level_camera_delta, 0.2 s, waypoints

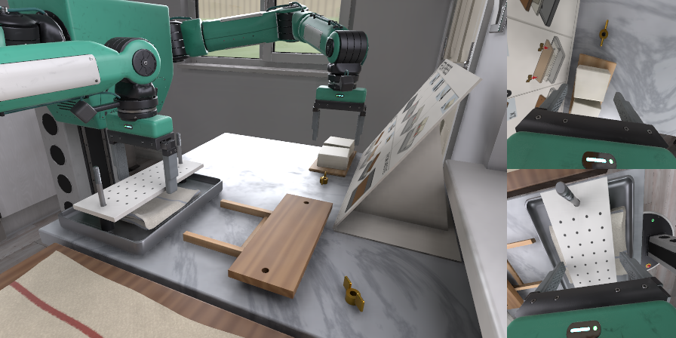R -196 248 526, 0 100 0, -90 0 43, 106. L 208 231 745, 0 100 0, -94 0 35, 91. Base. Camera 1089, 0 39 92, 100 -1 0

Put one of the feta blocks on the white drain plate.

R503472498500500500503 L501518499 B500500500
